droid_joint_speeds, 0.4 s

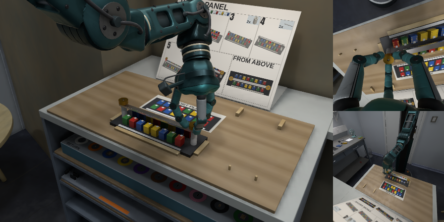R joints 33 38 49 -32 -113 -55, 426 -292 75, -1 0 -100, 96 28 -1, 25, tips 0 -20 153, 18 10 153, -19 11 153. Torso joints 827. Base. Camera -178 -289 464, 86 9 -51, 10 -99 0

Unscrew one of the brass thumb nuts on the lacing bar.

[-0.07, -0.34, 0.62, -0.32, 0.46, -1.15, 0.94, 0.000, 0.002, -0.001, -0.002, -0.001, 0.000, 0.003, 0.000, 0.000, 0.000, 0.000, 0.000, 0.000]
